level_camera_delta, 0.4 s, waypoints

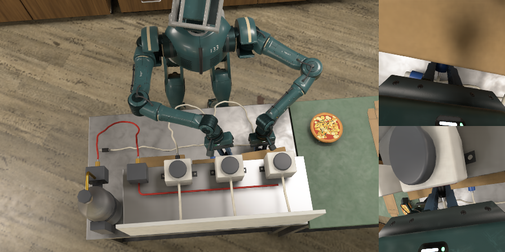R 121 1583 452, 39 85 -35, -92 39 -7, 18. L 286 1759 517, 0 94 -35, -99 -6 -16, 26. Base. Camera 1804, -2 94 35, 100 2 0

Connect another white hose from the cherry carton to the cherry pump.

R500500498500500500482 L501501494501499500475 B500500500
